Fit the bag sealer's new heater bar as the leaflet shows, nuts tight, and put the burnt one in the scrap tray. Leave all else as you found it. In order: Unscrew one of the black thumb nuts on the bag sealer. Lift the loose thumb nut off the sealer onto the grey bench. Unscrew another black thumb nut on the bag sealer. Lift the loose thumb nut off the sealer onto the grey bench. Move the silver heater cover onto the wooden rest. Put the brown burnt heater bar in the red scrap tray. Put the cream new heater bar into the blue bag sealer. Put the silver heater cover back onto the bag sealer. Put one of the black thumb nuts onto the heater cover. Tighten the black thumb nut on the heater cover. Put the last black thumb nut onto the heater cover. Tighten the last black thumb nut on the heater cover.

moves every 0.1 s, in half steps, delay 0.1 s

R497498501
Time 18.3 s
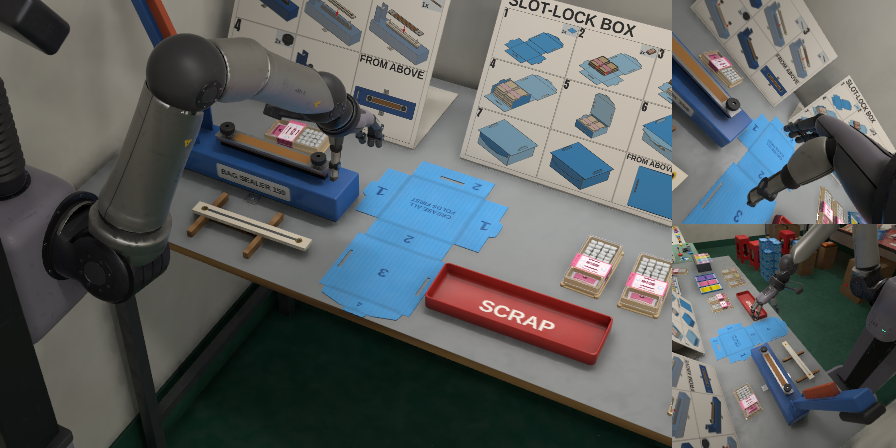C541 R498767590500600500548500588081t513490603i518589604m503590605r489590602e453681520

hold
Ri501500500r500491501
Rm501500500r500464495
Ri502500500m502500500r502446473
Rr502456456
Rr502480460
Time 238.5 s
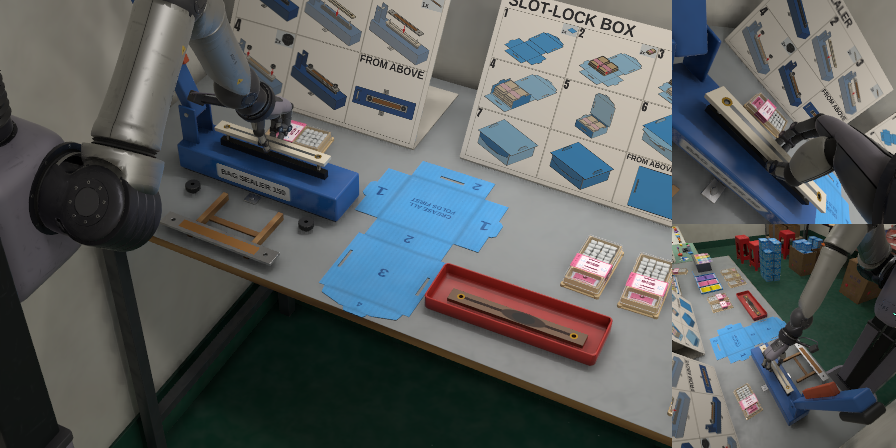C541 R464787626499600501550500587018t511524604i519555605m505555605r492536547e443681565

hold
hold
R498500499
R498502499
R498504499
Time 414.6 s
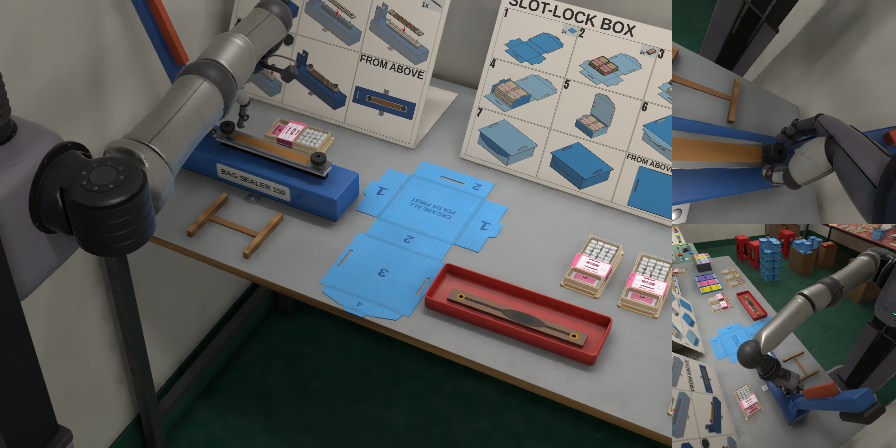C541 R445787637500600500409500459034t512516604i520563605m506563605r492533555e446731580

hold
hold
Rt500507500i500493500m500492500
Rt500511500i500489500m500488500
Rt500506500i500493500m500494500
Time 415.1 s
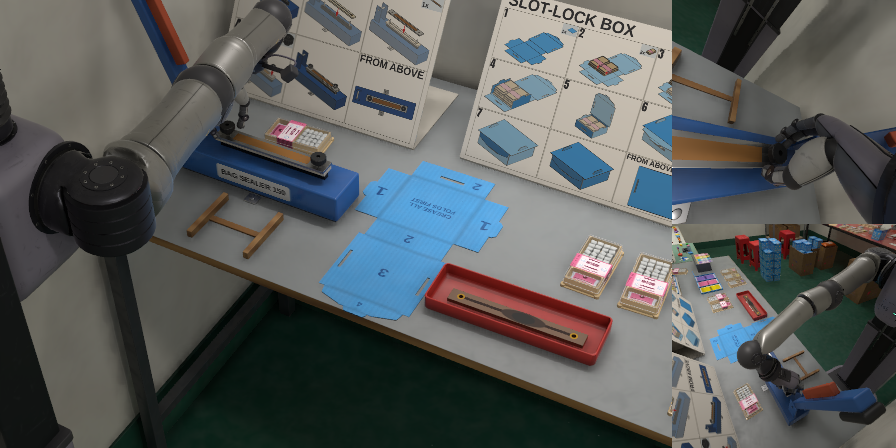C541 R445787637500600500409500459032t512517604i520562605m506562605r492533555e446732580

Rt501505499i499499500m499498499
Rt501513496i499497498m499495497r500500498
Rt502521492i498492497m499491495
Rt502520493r500500497
Rt502520493i499490497m500490496
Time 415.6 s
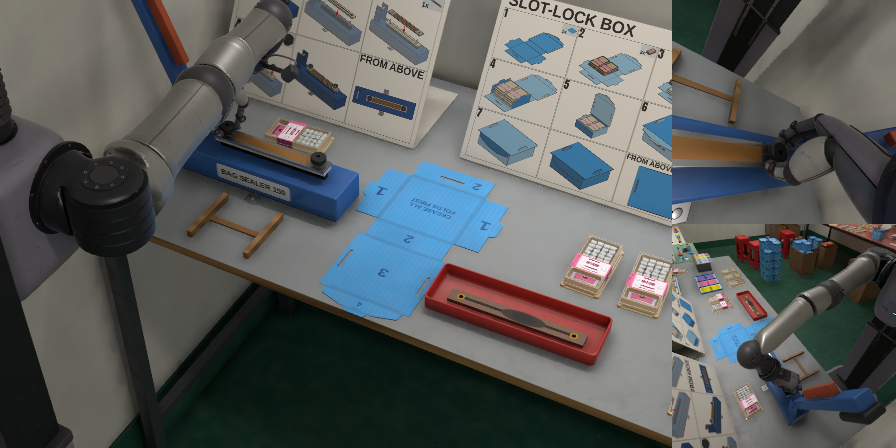C541 R445787637500600500409500459019t513524604i520556605m505555605r492533554e446732580

R496496498500508500500r500500498
R498496499500526500500r500500498
R499496497500544500500t501520493r500500498
R499496497502562501500
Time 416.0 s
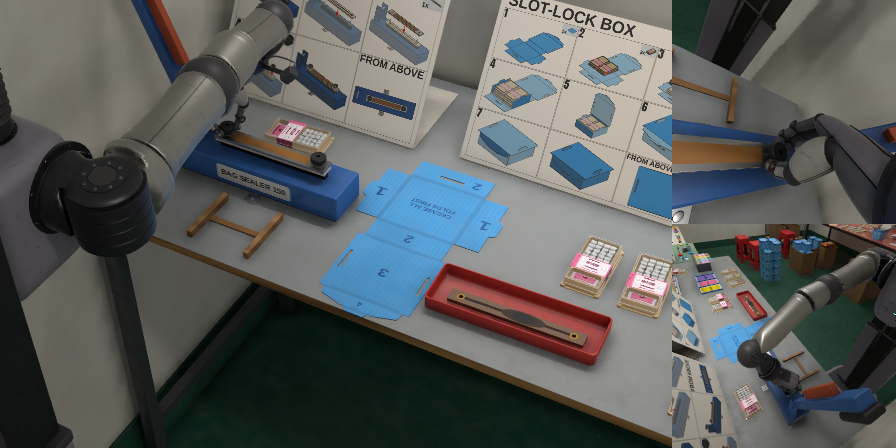C541 R445787637500600499406500466018t513524604i521555605m505555605r492534551e448728579

R497496496502572501500r500500498e546402469
R496496498502580501500
R496496498500586500500
R498496499500592500500t503520493r500501499
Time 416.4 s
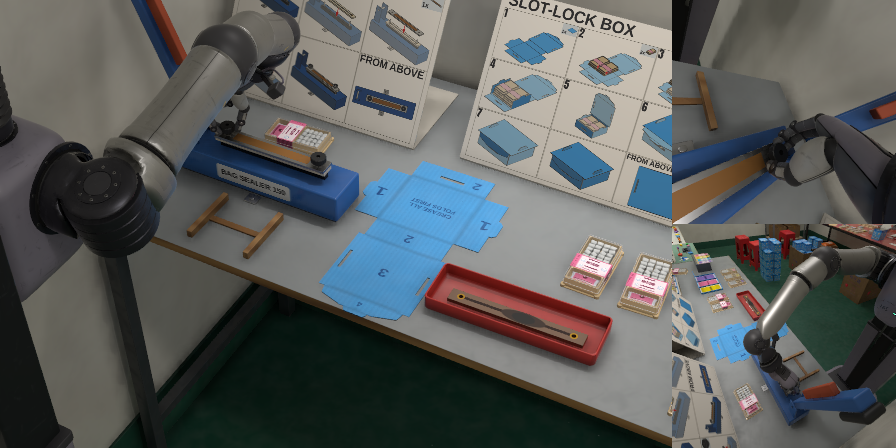C541 R445787637500600500400500506018t511524604i521555604m505555605r492534549e456712575

R498496499500596500500
R498496499500600500500
R498496499501602498500
R498496499501602498500t504520493r500501499
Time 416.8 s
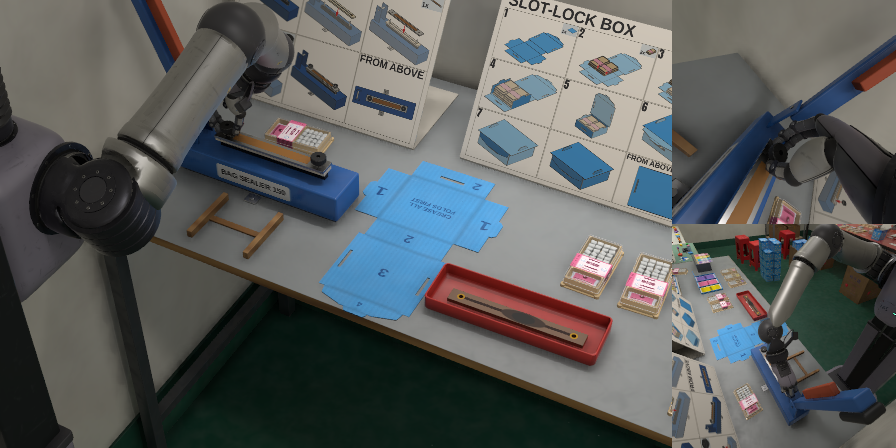C541 R445787637500600500419500558018t511524604i521555604m505555605r492534548e460699568

R496496500501602498500
R497498501500602500500
R497498501500602500500
R498498499500600500500
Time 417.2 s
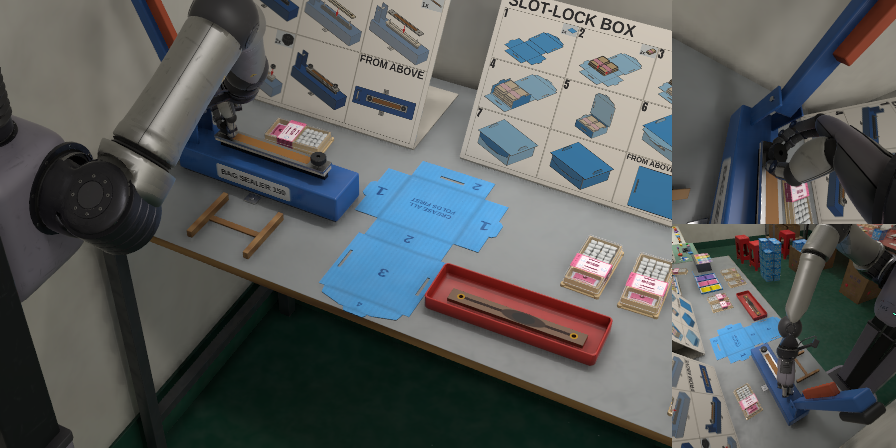C541 R445787637500600500465500594018t511524604i521554604m505555605r492535547e458691565

R498496499501598498500e448476511
R498498499501594498500
R498498499501590498500
R497498501499584497500e426492524
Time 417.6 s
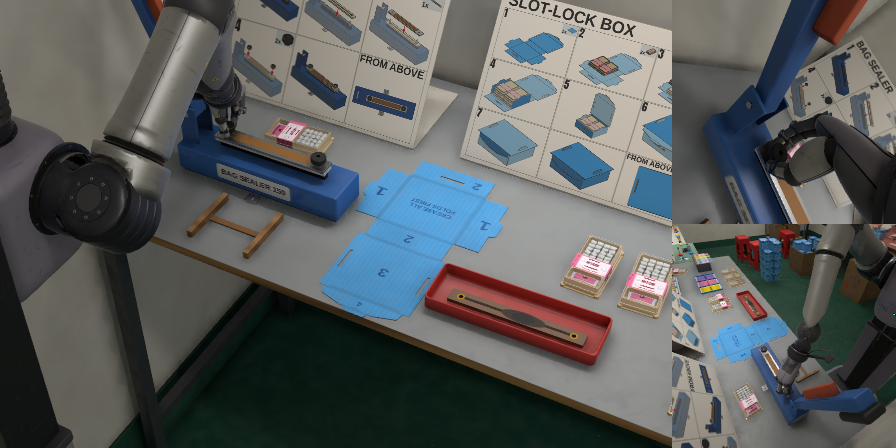C541 R445787637499600500520500598018t512524604i521554604m505555605r492535547e451687566

R498498499499578497500
R497498501500572500500
R498498499500558500500
R498498499500536500500
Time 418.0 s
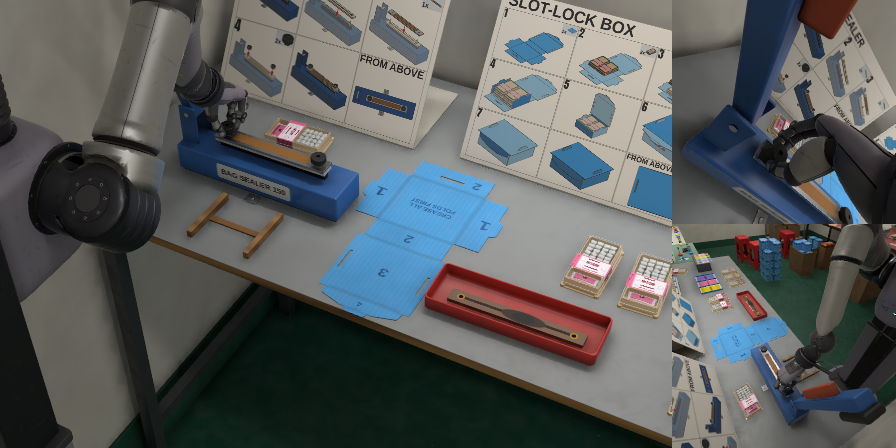C541 R445787637500600500564500577018t512524604i521554604m505555605r492535547e439687570

hold
hold
R498496499500502500500
hold
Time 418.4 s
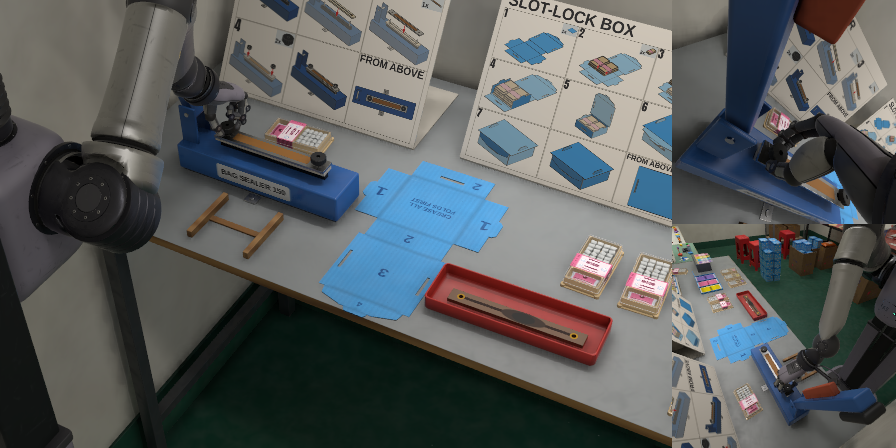C541 R445787637500600500569500572018t512524604i521554604m505555605r492535547e438687571

hold
Rt504518494i498492498m500492497r500501500
Rt502508498i499497499m500496499
Rt500499500i500501500m500501500r500499500
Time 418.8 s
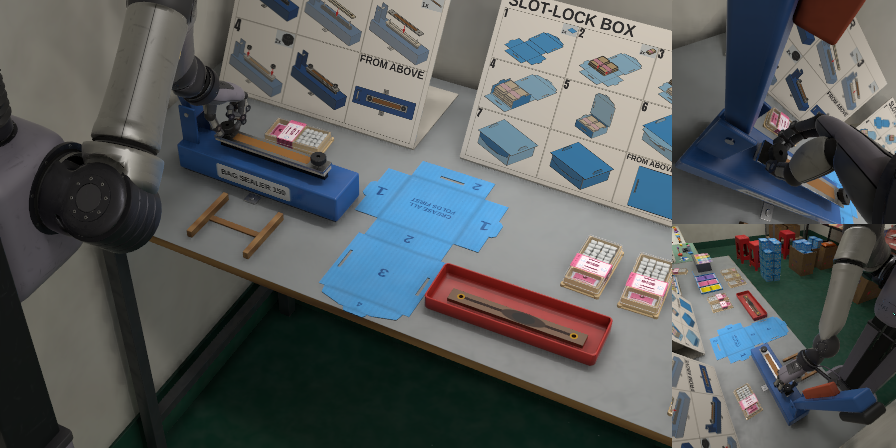C541 R445787637500600500569500572018t512524604i520555605m505555605r492536547e438687571

Rt500498500i500502500m500502500r500499500
R498498499t500497500i500503500m500503500
Rt500497500i500504500m500503500
Rt501494500i500505500m500505500r500499503
Rr500499504
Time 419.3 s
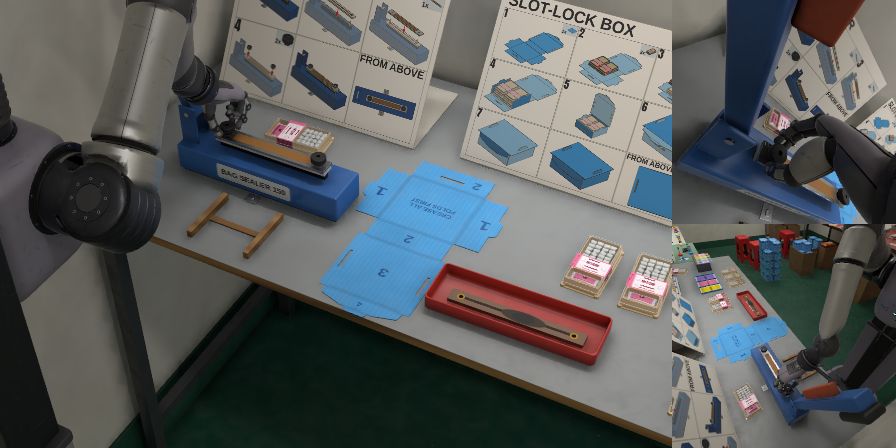C541 R445787637500600500569500572025t511521604i521558605m505559605r492535547e438687570

Rr500499506
Rr500499505
R498498499500498500500i499501501r500500504
R500498500500482500500
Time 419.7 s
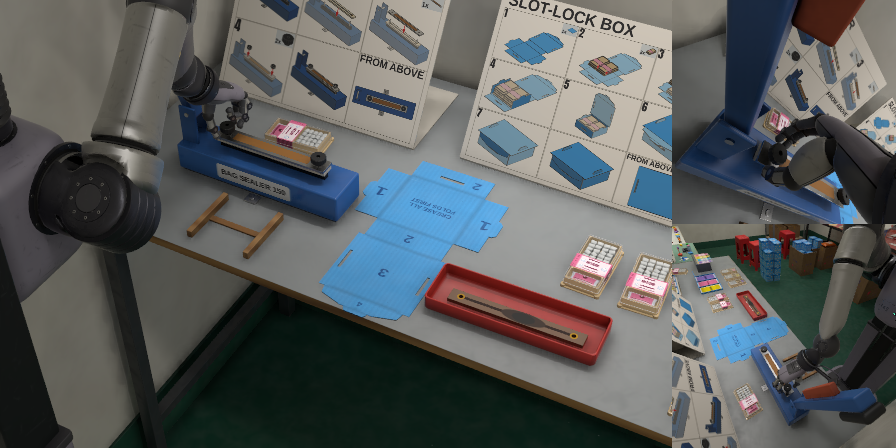C541 R445787637500600500569500572034t512516604i521562605m505563605r492534553e438687571

R500498500500460500500
R501500498500438500500
R499500497500424500500
R499498497500414500500
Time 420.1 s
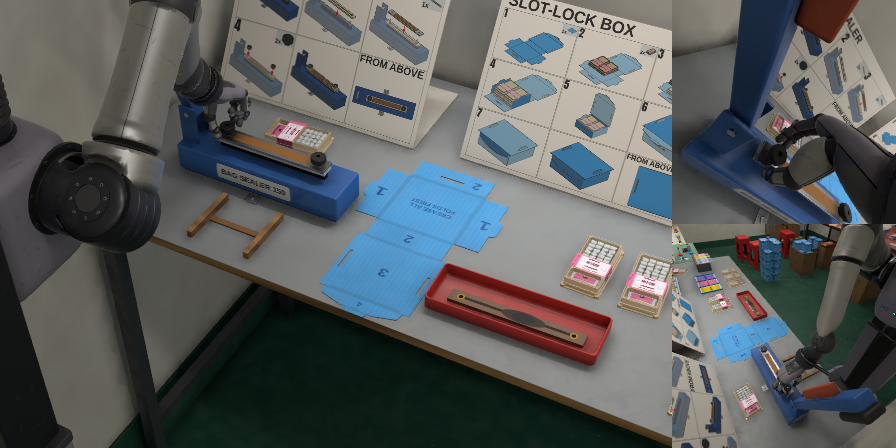C541 R445787637500600500556500583035t512516604i520563606m505563605r492534555e441686569

R499498497500406500500
R501498498500400500500
R501498498500394500500
R503496499500392500500
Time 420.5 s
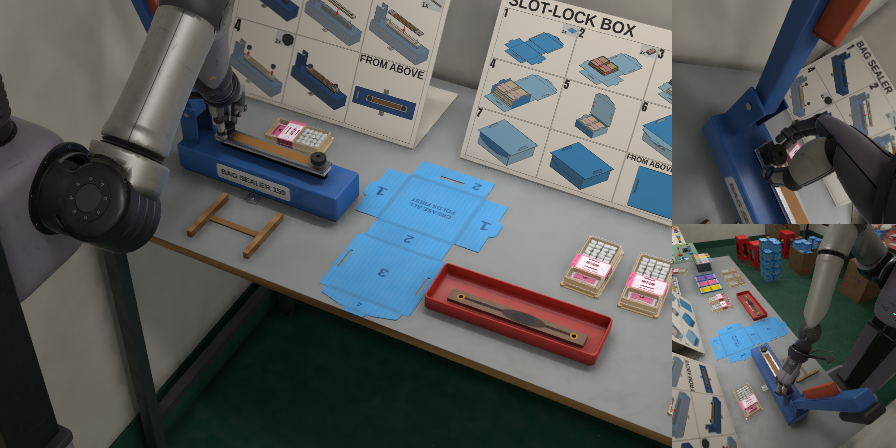C541 R445787637500600500507500600035t512516604i520563606m505563605r492534555e451687566

R501496498500388500500
R501496498500388500500
R499496497500386500500e517550519
R499496497500388500500
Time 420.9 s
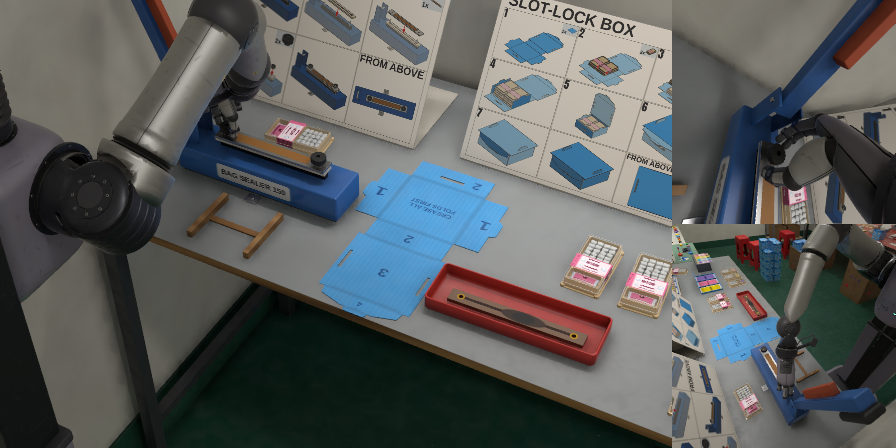C541 R445786637501600500446500584035t512516604i520563606m505563605r492534555e459692565

R499498497499388502500
R499498497499392502500
R499500497497396501500
R496500498498402499500
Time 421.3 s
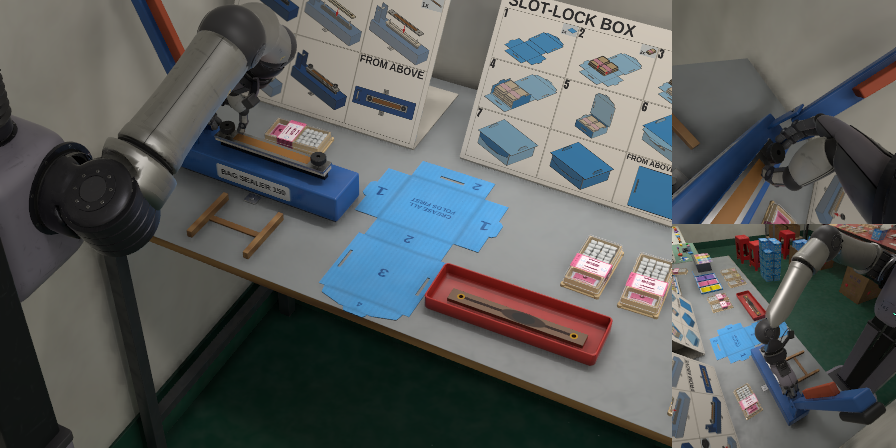C541 R445786637500600501406500535035t512516604i520563606m505563605r492534555e460703570

R496502498498408499500
R496502500500418500500
R496500500500428500500
R494500499500448500500
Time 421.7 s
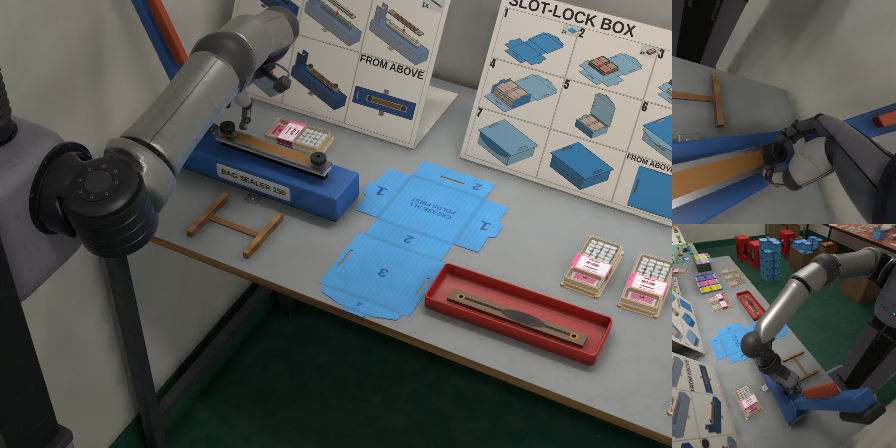C541 R445787637500600500402500481035t512516604i520563606m505563605r492534555e453718577

R495498497500470500500
hold
hold
hold
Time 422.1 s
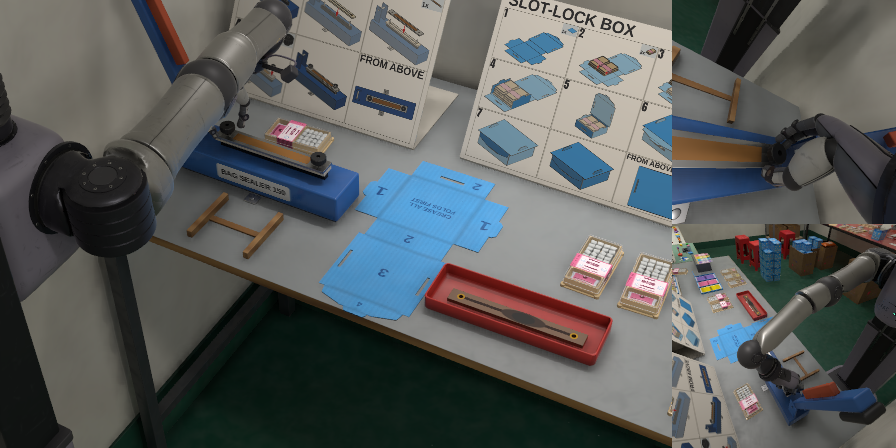C541 R445787637500600500409500459035t512516604i520563606m505563605r492534555e447729580

hold
Rt500504501i500494500m500495500
Rt500511501i500488500m500488500
Rt500511500i500493499
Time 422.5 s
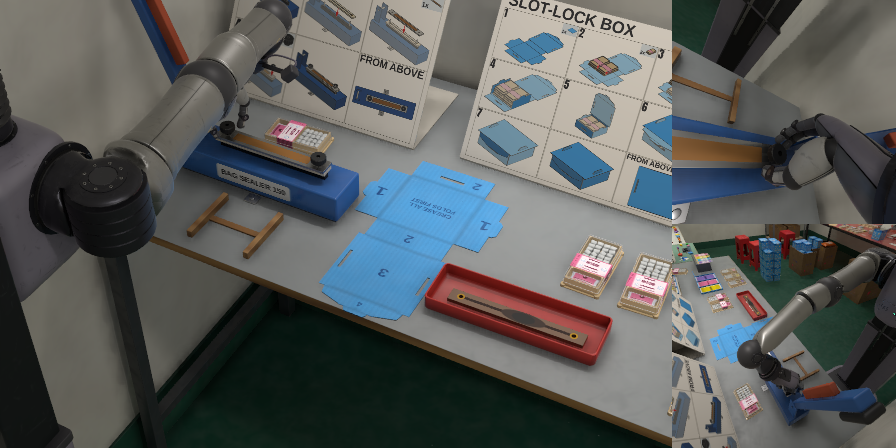C541 R445787637500600500409500459026t512519605i520558606m505558605r492534555e447729580

Rt500506500i500493500m500494500
Rt501505498i500495498m500498498
Rt502514496i499491498m499494497r500500498
Rt503522492i498488496m499490495
Rt502524492i498487496m499489496r500500497
hold
Ri498486495r500500498
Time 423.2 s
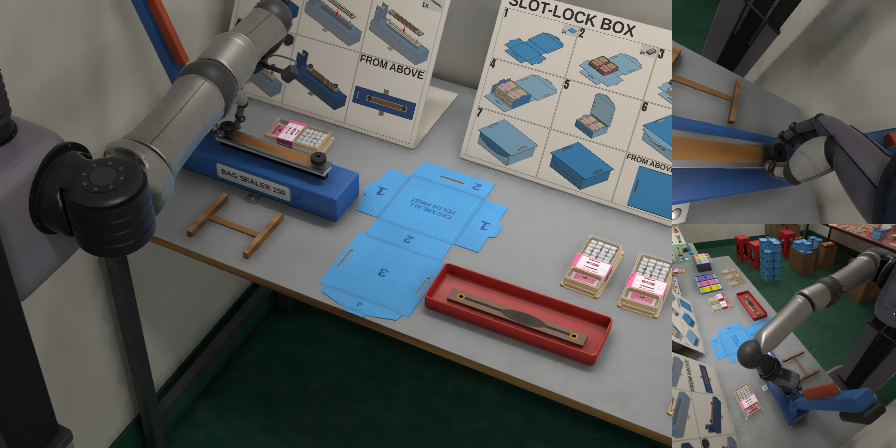C541 R445787637500600500409500459018t513523604i520554606m505554605r492534553e447729580

R498498499500504500500r500500498
R500498500500522500500r500500498
R500498500500542500500
R500498500500560500500r500500498
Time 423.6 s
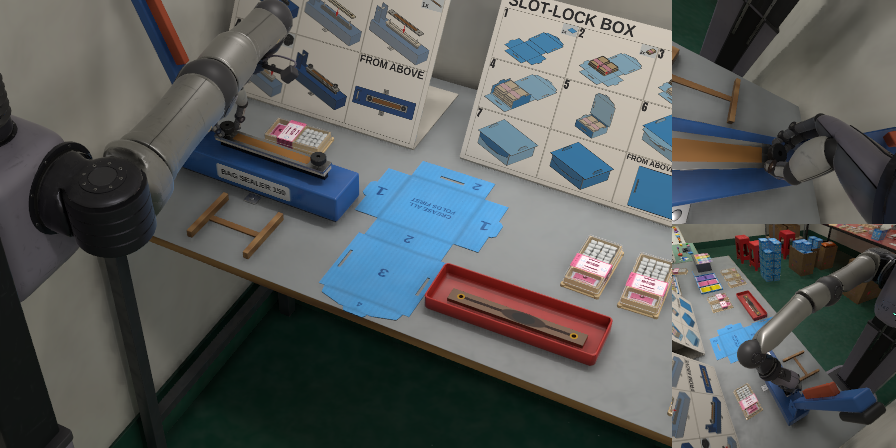C541 R445787637500600500408500462018t512523605i521553606m504554605r492534550e448728579

R500498500500570500500
R498496499500580500500
R497496501501586498500t504522492m500489495r500501499e533412463
R498498499501592498500
